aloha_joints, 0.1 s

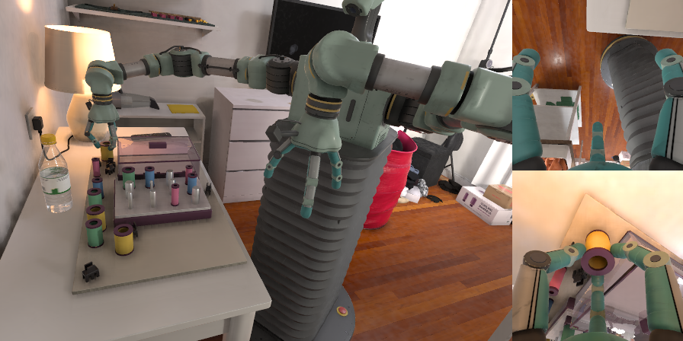R joints 75 80 -87 65 -115 94 -12, 388 -677 79, 0 0 -100, -85 53 0, 35, tips 0 -25 146, 22 14 146, -22 13 146. L joints 106 28 -90 108 -112 113 -47, 443 92 268, 0 0 -100, 0 -100 0, 142, tips 0 82 147, 71 -41 147, -71 -41 147. Torso joints 330. Base. Camera 950 280 553, -77 -46 -45, -56 81 14
[1.847, 0.493, -1.574, 1.889, -1.949, 1.974, -0.818, 1.00, 0.000, 0.082, 0.147, 0.071, -0.041, 0.147, -0.071, -0.041, 0.147, 1.309, 1.398, -1.512, 1.127, -2.013, 1.633, -0.208, 0.25, 0.000, -0.025, 0.146, 0.022, 0.014, 0.146, -0.022, 0.013, 0.146, 0.330, 0.000, 0.000, 0.000]

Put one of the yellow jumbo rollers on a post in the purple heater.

[1.847, 0.494, -1.574, 1.889, -1.949, 1.974, -0.818, 1.00, 0.000, 0.082, 0.147, 0.071, -0.041, 0.147, -0.071, -0.041, 0.147, 1.421, 1.391, -1.497, 1.182, -2.126, 1.796, -0.221, 0.14, 0.000, -0.011, 0.141, 0.005, 0.003, 0.138, -0.004, 0.002, 0.138, 0.330, 0.000, 0.000, 0.000]
